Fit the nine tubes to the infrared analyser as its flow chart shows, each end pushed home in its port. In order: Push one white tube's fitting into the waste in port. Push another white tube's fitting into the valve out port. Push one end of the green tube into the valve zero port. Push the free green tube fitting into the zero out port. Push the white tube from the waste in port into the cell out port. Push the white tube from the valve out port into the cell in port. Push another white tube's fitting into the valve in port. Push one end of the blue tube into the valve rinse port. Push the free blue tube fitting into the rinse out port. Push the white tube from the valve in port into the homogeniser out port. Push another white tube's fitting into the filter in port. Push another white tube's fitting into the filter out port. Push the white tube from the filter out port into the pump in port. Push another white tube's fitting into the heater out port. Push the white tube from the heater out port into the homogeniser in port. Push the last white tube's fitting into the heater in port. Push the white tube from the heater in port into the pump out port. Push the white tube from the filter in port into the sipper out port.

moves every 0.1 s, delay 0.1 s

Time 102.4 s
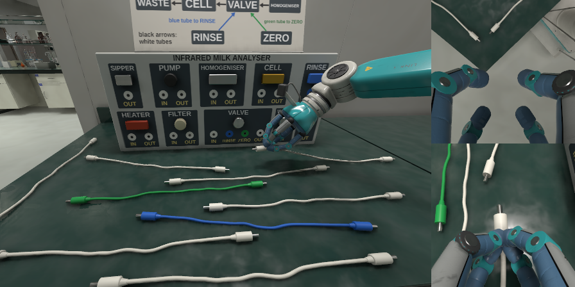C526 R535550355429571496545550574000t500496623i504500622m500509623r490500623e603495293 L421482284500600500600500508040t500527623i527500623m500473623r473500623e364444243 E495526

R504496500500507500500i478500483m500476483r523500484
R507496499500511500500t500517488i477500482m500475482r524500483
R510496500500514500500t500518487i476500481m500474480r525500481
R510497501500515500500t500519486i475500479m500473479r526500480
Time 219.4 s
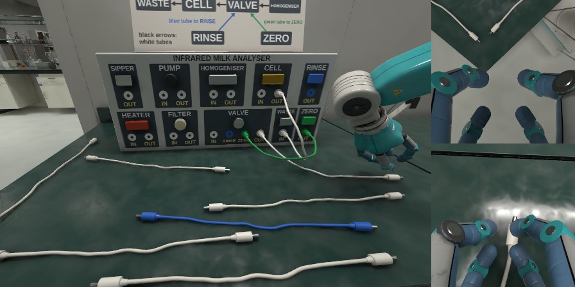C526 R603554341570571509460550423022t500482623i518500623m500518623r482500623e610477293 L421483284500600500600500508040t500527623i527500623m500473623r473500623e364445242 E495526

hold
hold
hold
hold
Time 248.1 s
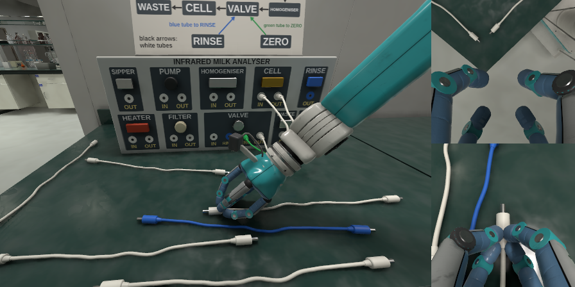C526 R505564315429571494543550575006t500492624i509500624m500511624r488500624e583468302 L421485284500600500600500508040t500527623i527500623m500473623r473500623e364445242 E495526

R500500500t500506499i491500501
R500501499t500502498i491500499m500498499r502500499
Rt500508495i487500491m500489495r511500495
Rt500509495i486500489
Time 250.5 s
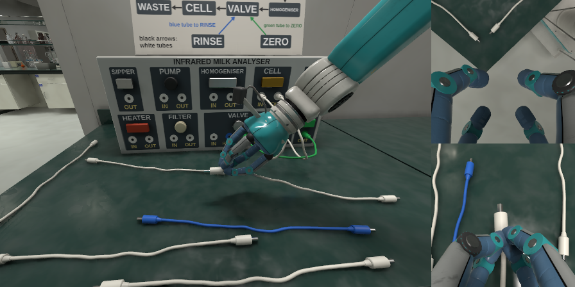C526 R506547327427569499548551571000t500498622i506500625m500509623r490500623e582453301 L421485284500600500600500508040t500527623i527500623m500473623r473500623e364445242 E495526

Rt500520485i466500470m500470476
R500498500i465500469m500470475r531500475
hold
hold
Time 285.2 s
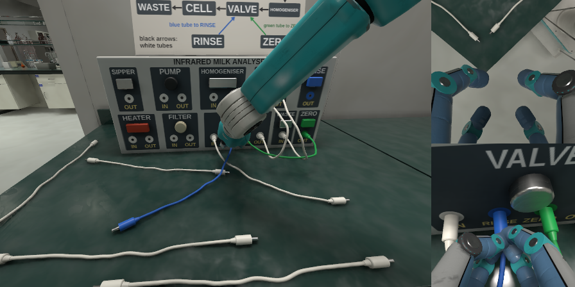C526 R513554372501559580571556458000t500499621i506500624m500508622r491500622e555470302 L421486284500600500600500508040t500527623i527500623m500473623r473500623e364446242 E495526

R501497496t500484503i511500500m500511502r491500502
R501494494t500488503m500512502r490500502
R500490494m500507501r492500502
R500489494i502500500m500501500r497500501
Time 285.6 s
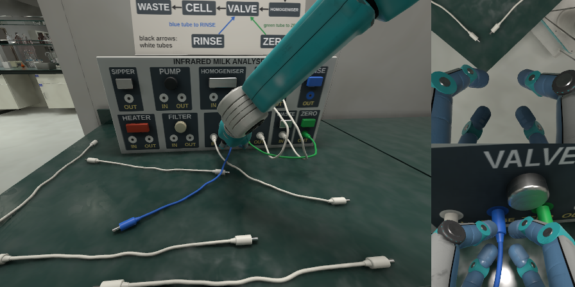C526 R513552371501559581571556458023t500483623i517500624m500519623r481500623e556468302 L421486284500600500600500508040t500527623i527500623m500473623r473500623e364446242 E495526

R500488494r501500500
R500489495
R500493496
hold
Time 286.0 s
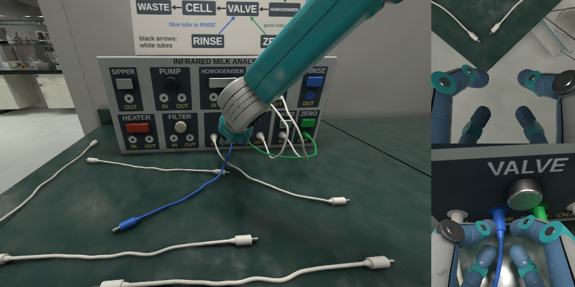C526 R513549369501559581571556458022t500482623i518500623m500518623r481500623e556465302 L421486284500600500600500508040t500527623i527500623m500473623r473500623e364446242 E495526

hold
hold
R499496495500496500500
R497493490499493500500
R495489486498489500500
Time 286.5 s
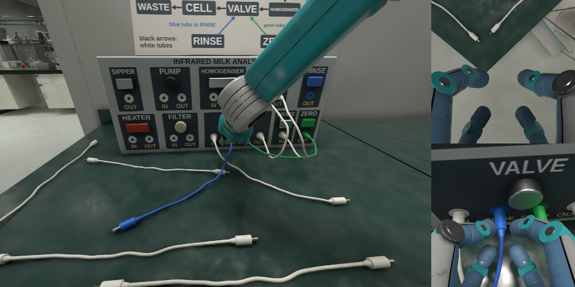C526 R513549368499559580572556459022t500482623i518500623m500518623r482500623e557464302 L421486284500600500600500508040t500527623i527500623m500473623r473500623e364446242 E495526

R494488481498486500500e511481499
R494488480498485499500
R493489480497484499500e518487499
R492490481497484500500e524494500
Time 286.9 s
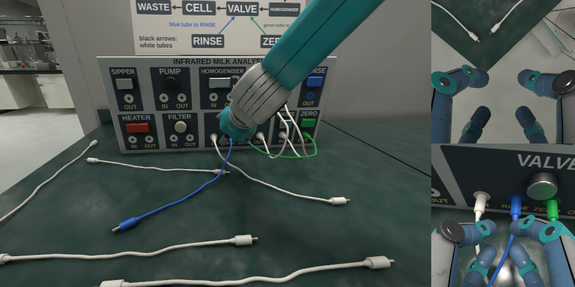C526 R510545361484562577579555472022t500482623i518500623m500518623r482500623e562456302 L421486284500600500600500508040t500527623i527500623m500473623r473500623e364446242 E495526

R493491482498485500500e524498500
R492491483498485499500e523499500
R492493483497484499500
R492495484498484500500e520503500
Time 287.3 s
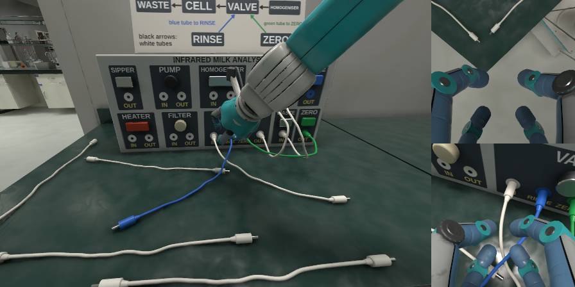C526 R506541353468565569584553490022t500482623i518500623m500518623r482500623e572454302 L421485284500600500600500508040t500527623i527500623m500473623r473500623e364445242 E495526

R491496484498484500500e519507500
R492497485499484499500e516507499
R492499485499484499500
R491500485499484500500e511507500
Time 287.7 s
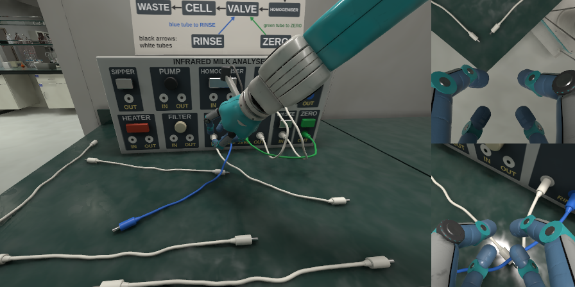C526 R501540345451567556585552511022t500482623i518500623m500518623r482500623e580455301 L421485284500600500600500508040t500527623i527500623m500473623r473500623e364445242 E495526

R491499486500485500500e511509500
R491500486500485500500
R491501485500484499500e504504500
R491499487500484499500
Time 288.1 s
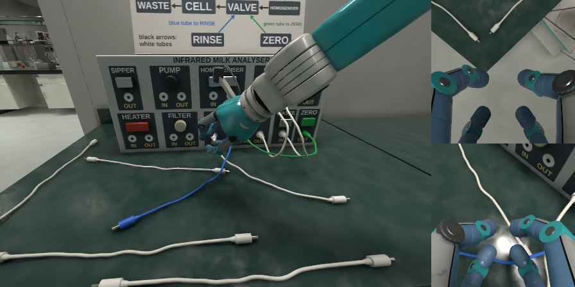C526 R497540339441568544581552528022t500482623i518500623m500518623r482500623e583458301 L421485284500600500600500508040t500527623i527500623m500473623r473500623e364445242 E495526

R491502486499484500500e499502501
R490502486500484500500
R490501488500485499500
R490502488499485499500
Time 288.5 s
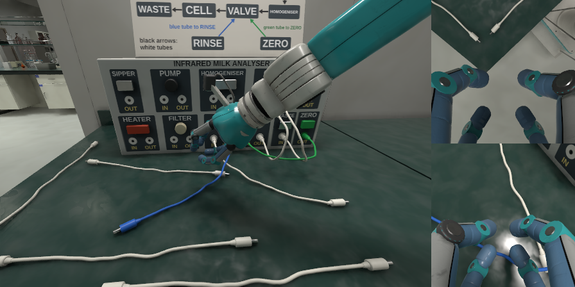C526 R492544332432568527571551549022t500482623i518500623m500518623r482500623e581460302 L421487284500600500600500508040t500527623i527500623m500473623r473500623e364446242 E495526

R490502488500484499500
R490503487500484499500
R489502487500485500500e478494500
R488502487500485500500
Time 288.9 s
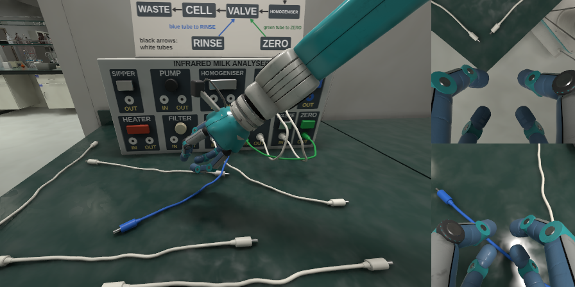C526 R488545327429569512560550563022t500482623i518500623m500518623r482500623e576458302 L421487284500600500600500508040t500527623i527500623m500473623r473500623e364446242 E495526

R488503488500484499500
R488503488500484499500
R487503489500484499500
R486503490500484499500
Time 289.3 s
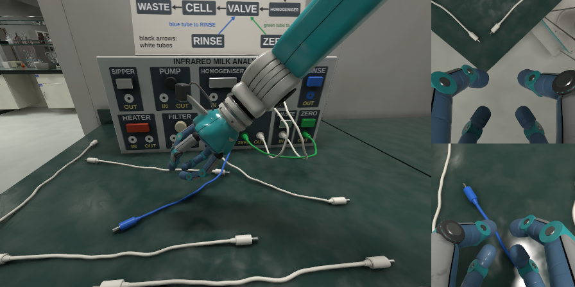C526 R483546322429570494543550575022t500482623i518500623m500518623r482500623e564455302 L421486284500600500600500508040t500527623i527500623m500473623r473500623e364446242 E495526

R484504490499485499500
R483506488499485500500
R483507488500484500500e479516498
R482509489501484500500 Le500500500
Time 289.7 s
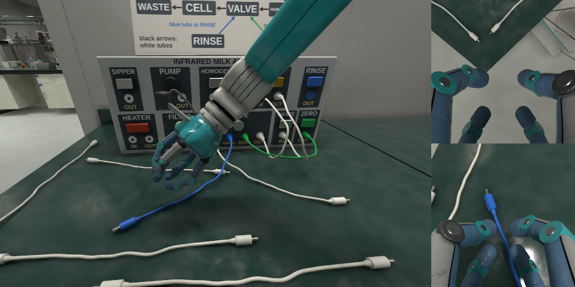C526 R476549317433570477525551583022t500482623i518500623m500518623r482500623e552457300 L421486284500600500600500508040t500527623i527500623m500473623r473500623e364446242 E495526

R481510490501485500500
R483511489500486500500
R484505492500488500500
R489505492500491500500
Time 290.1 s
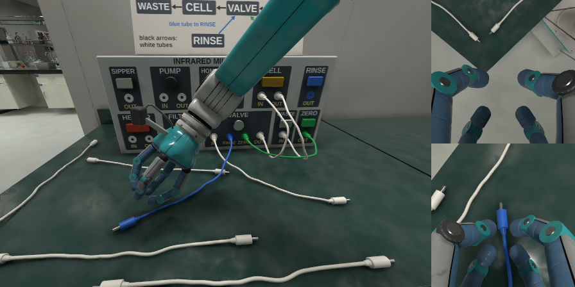C526 R468554312440571462505550586022t500482623i518500623m500518623r482500623e543466298 L421486284500600500600500508040t500527623i527500623m500473623r473500623e364446242 E495526

R491503494500494500500
R495501497
hold
hold
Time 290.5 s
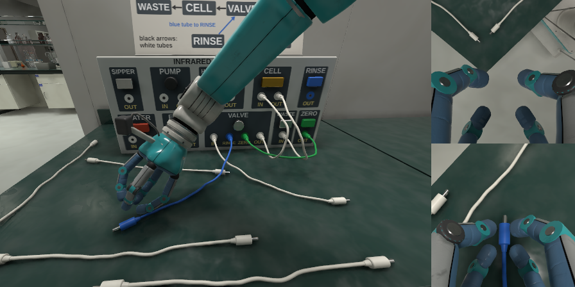C526 R464556309444571456496551586022t500482623i518500623m500518623r482500623e537472296 L421486284500600500600500508040t500527623i527500623m500473623r473500623e364446242 E495526

hold
hold
hold
R500498500
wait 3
R499501499
R499503499
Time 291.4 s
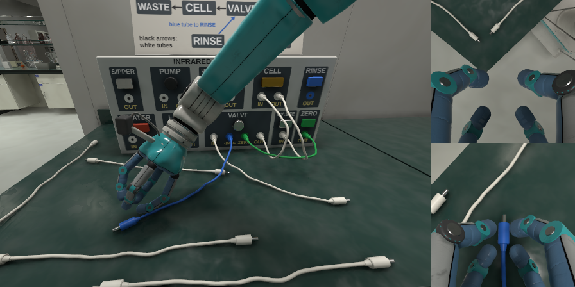C526 R464556310444571457497550586022t500482623i518500623m500518623r482500623e537472296 L421486284500600500600500508040t500527623i527500623m500473623r473500623e364446242 E495526

R499504499
R499504499
R500504498501501501500
R500504498
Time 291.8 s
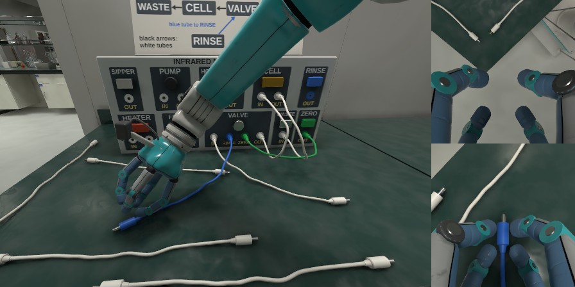C526 R464559309444571457497550586022t500482623i518500623m500518623r482500623e537474296 L421486284500600500600500508040t500527623i527500623m500473623r473500623e364446242 E495526

R500504499
R499504499
R500503499
R500504499
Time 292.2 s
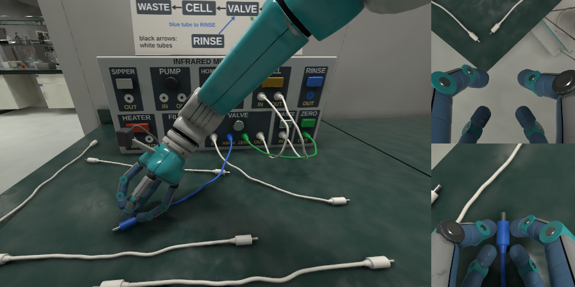C526 R463561309443570458497550587022t500482623i518500623m500518623r482500623e537476296 L421486284500600500600500508040t500527623i527500623m500473623r473500623e364446242 E495526

R500504499
R500503499
R500502500
R501502500
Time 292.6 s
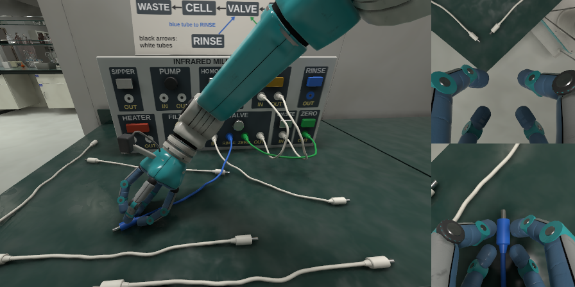C526 R464563309443570458497550587022t500482623i518500623m500518623r482500623e536479295 L421486284500600500600500508040t500527623i527500623m500473623r473500623e364446242 E495526

R500502499
R500502499
R500502499
R500498499
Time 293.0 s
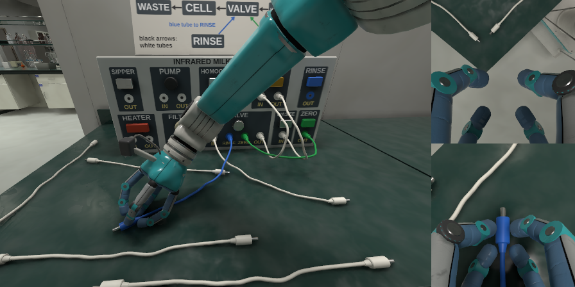C526 R463564309443570458497550587021t500482623i518500623m500517623r483500623e536480295 L421486284500600500600500508040t500527623i527500623m500473623r473500623e364446242 E495526

hold
hold
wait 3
Rt500505500i495500500m500496500r504500500
hold
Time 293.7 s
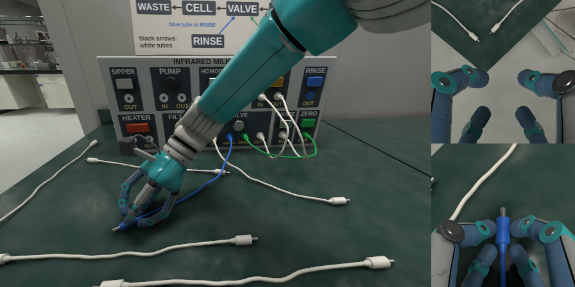C526 R463564309443570458497550587021t500483623i518500623m500517623r483500623e536479295 L421486284500600500600500508040t500527623i527500623m500473623r473500623e364446242 E495526

Rt500505500i494500500m500495500r505500500
Rt500505500i494500500m500495500r505500500
Rt500505500i494500500m500495500r505500500
Rt500505500i494500500m500499500r500500499
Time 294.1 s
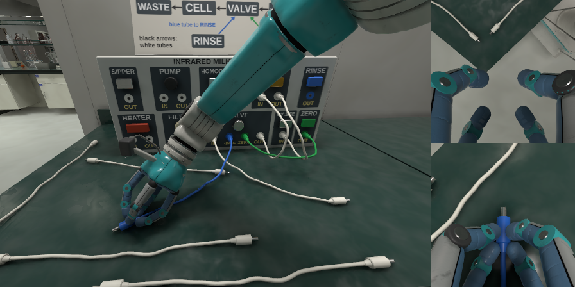C526 R463564309443570458497550587010t500489623i511500624m500513624r487500624e536480295 L421486284500600500600500508040t500527623i527500623m500473623r473500623e364446242 E495526

Rt500505499i494500499m500500499r500500499
R500499499t500505500i493500501
Rt500505500i492500501
R500500499t500504498i489500498m500496498r504500498
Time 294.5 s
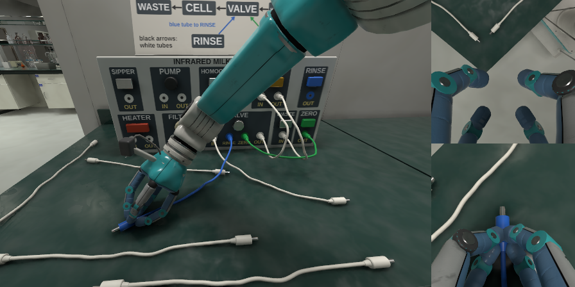C526 R463564309443570458497550587006t500493624i507500626m500513623r487500623e536480295 L421486284500600500600500508040t500527623i527500623m500473623r473500623e364446242 E495526

R500501499t500507495i488500491m500491496r509500496
Rt500509495i486500491m500490496r510500496
R500501498500500499500
Rt500508496i486500492m500491497r510500496
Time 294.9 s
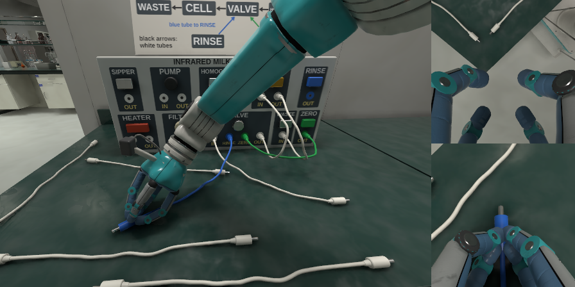C526 R463564310443570458497550587002t500494624i506500626m500510622r489500622e536480295 L421486284500600500600500508040t500527623i527500623m500473623r473500623e364446242 E495526

R500500498t500509495i484500491m500490495r511500495
Rt500510494i483500489m500489494r512500493
Rt500511494i481500489m500487493r514500493
Rt500511493i480500488m500486492r515500492
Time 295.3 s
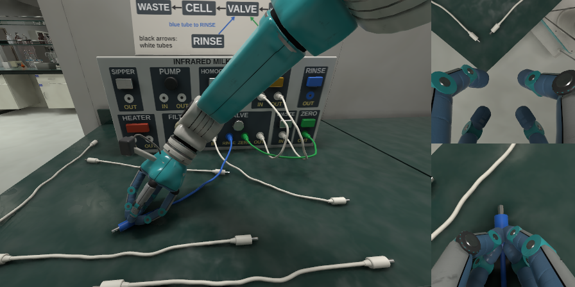C526 R463564310443571458497550587001t500495624i506500626m500509623r489500623e536479295 L421486284500600500600500508040t500527623i527500623m500473623r473500623e364446242 E495526

Rt500512493i479500487m500485491r516500491
R500497499t500513492i478500485m500484490r517500490
R501492499t500513492i476500484m500483489r518500489
R502486501500501500500t500514491i475500483m500481488r520500488
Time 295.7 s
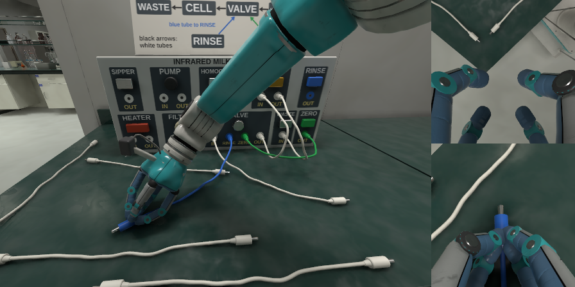C526 R464564309443571458497550587001t500495623i506500626m500509623r489500623e536479295 L421486284500600500600500508040t500527623i527500623m500473623r473500623e364446242 E495526

R504480503500504501500t500515490i474500482m500480487r521500487
R508477504500507501500i473500481m500479486r522500486
R513477508500510500500t500516489i472500479m500478485r523500484
R516479509499511500500t500516489i471500478m500477484r524500483
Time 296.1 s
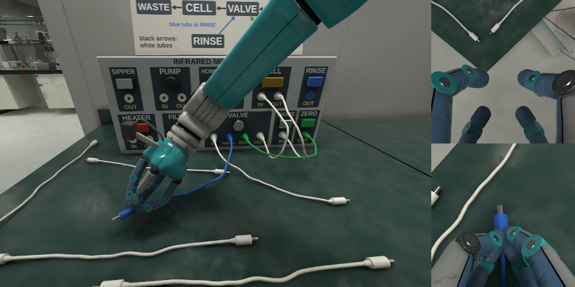C526 R466557311440570461502550587000t500496623i506500625m500509623r490500623e540471297 L421486284500600500600500508040t500527623i527500623m500473623r473500623e364446242 E495526

R518480510499511501500t500517488i470500477m500477483r525500482
R519482510500511501500t500518488i469500476m500476482r526500481
R519482509500511501500t500518487i468500474m500475481r527500480
R519483508499511501500t500519487i467500473m500474480r527500479
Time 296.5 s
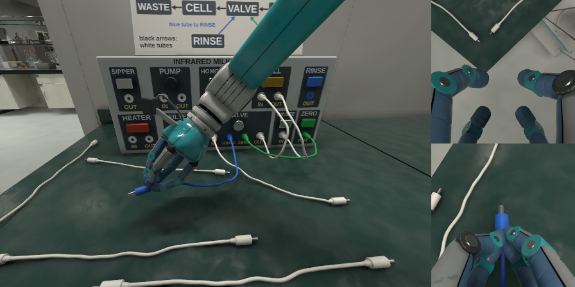C526 R473549316434569472517550585000t500497622i506500625m500508622r490500623e550460300 L421486284500600500600500508040t500527623i527500623m500473623r473500623e364446242 E495526

R520483509500511500500t500519486i466500472m500473479r528500478
R520483508500511500500t500520485i465500470m500472478r529500477
R521484507500511501500t500521484i464500469m500471476r530500475
R520485507500511501500
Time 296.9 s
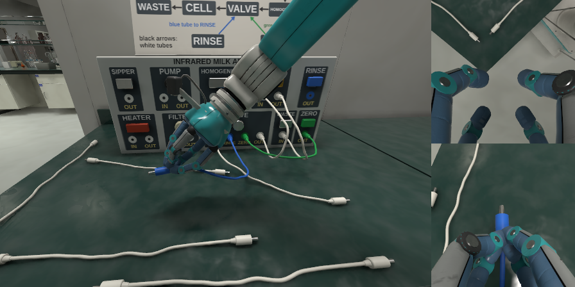C526 R483541321429569484532551580000t500497622i506500625m500508622r490500623e564451301 L421486284500600500600500508040t500527623i527500623m500473623r473500623e364446242 E495526

R519488506500510500500
R516490505500508500500
R513492503500506500500
R509493502500504500500
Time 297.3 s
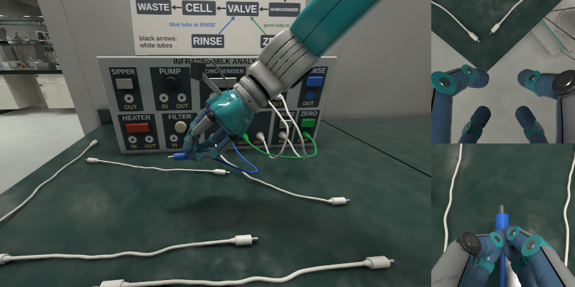C526 R491537324427568495543551574000t500497622i506500625m500508622r490500623e573447300 L421486284500600500600500508040t500527623i527500623m500473623r473500623e364446242 E495526

hold
hold
hold
R505496500500503500500
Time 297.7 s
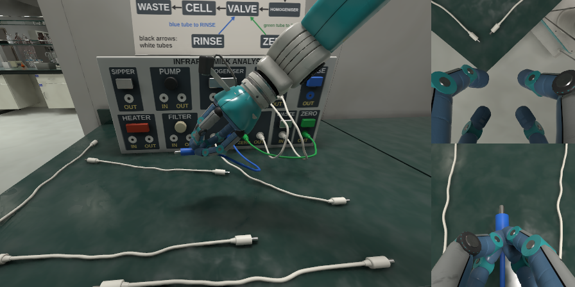C526 R492536324427568497545551573000t500497622i506500625m500508622r490500623e574446300 L421486284500600500600500508040t500527623i527500623m500473623r473500623e364446242 E495526

R510492501500507501500
R516489501500511501500
R520488502500514500500
R522488502501515500500
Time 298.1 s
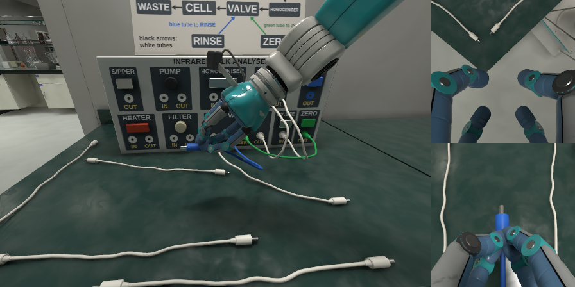C526 R496534325426568504551552568000t500497622i506500625m500508622r490500623e580445299 L421486284500600500600500508040t500527623i527500623m500473623r473500623e364446242 E495526

R523489502501516501500
R524490503500516501500
R525490504500515501500
R523490505500515501500e531509489
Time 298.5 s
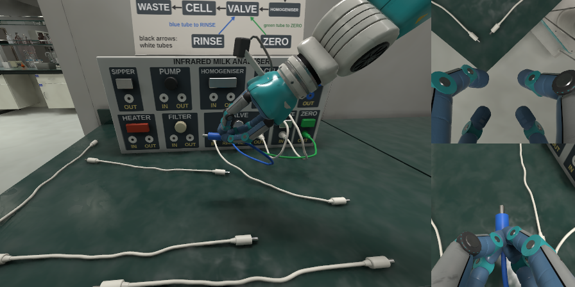C526 R506530327429567522566552555000t500497622i506500625m500508622r490500623e597447295 L421486284500600500600500508040t500527623i527500623m500473623r473500623e364446242 E495526

R523490506500516501500
R523490507501516501500
R523491507501515500500
R523492508500515500500
